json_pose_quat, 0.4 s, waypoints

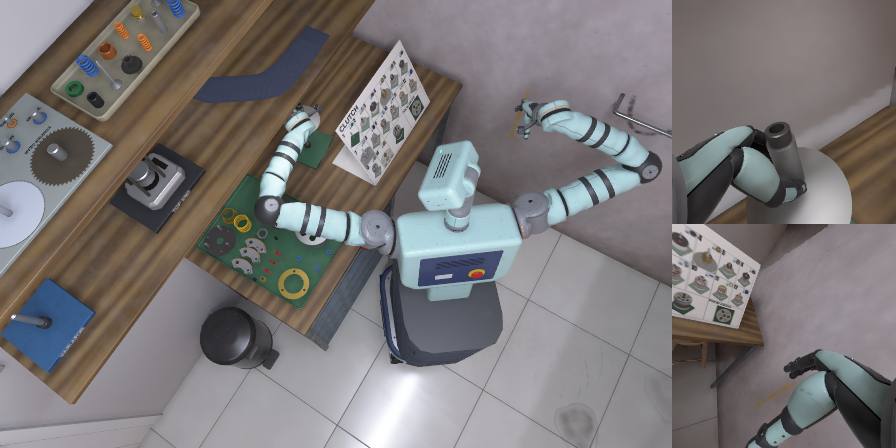R 395 -268 1095, 0 0 -100, 100 0 0, 81, tips 13 -10 103, 18 89 104, 3 89 105. L 574 424 1013, 37 -29 -89, -67 -74 -4, 23, tips 16 -21 104, 20 -57 105, 5 -56 103. Base. Camera -341 274 2351, 35 5 -93, -9 -99 -8
{"right": {"position": [0.395, -0.268, 1.095], "rotation": [0.001, -0.707, -0.707, -0.001], "gripper": 0.081, "thumb": [0.013, -0.010, 0.103], "index": [0.018, 0.089, 0.104], "middle": [0.003, 0.089, 0.105]}, "left": {"position": [0.574, 0.424, 1.013], "rotation": [0.069, 0.905, -0.352, 0.229], "gripper": 0.023, "thumb": [0.016, -0.021, 0.104], "index": [0.020, -0.057, 0.105], "middle": [0.005, -0.056, 0.103]}, "base": [0.000, 0.000, 0.000]}

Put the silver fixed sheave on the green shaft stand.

{"right": {"position": [0.393, -0.269, 1.095], "rotation": [0.000, -0.707, -0.707, -0.002]}, "left": {"position": [0.574, 0.425, 1.010], "rotation": [0.067, 0.902, -0.353, 0.238], "gripper": 0.008, "thumb": [0.016, -0.051, 0.092], "index": [0.018, -0.042, 0.100], "middle": [0.005, -0.045, 0.100]}}
